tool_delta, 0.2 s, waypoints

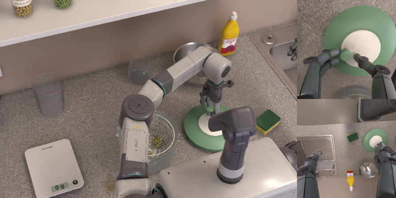R 579 1120 1191, 0 100 0, -93 0 -36, 126, tips 0 -75 146, 12 74 147, -12 74 147. L 284 1456 1200, 0 100 0, 37 0 -93, 33, tips 0 25 146, 12 -25 147, -12 -25 147. Camera 1531, 3 76 65, 100 -3 0

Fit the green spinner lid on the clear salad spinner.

R500500500500500500500i500500500m500500500 L501499502500500500491t500495500i500505500m500505500
